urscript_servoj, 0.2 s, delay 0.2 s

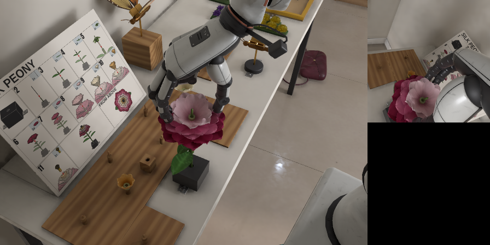R joints 18 -11 133 30 57 -105, 466 2 991, 0 0 -100, 72 69 0, 83, tips 21 14 176, 34 120 178, 9 116 178, -14 57 92, -30 55 84. Torso joints 491. Camera 161 460 1540, 40 -55 -73, -81 -58 0
servoj([0.3140, -0.1873, 2.3136, 0.5181, 0.9882, -1.8257])
rq_move(99)
set_thumb([0.021, 0.014, 0.176])
set_index([0.034, 0.120, 0.178])
set_middle([0.009, 0.116, 0.178])
set_ring([-0.014, 0.057, 0.092])
set_little([-0.030, 0.055, 0.084])
set_torso([0.491])

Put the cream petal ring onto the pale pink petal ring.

servoj([0.3139, -0.1837, 2.3198, 0.5292, 0.9770, -1.8345])
rq_move(58)
set_thumb([0.021, 0.003, 0.176])
set_index([0.034, 0.130, 0.178])
set_middle([0.009, 0.130, 0.178])
set_ring([-0.014, 0.057, 0.093])
set_little([-0.030, 0.055, 0.085])
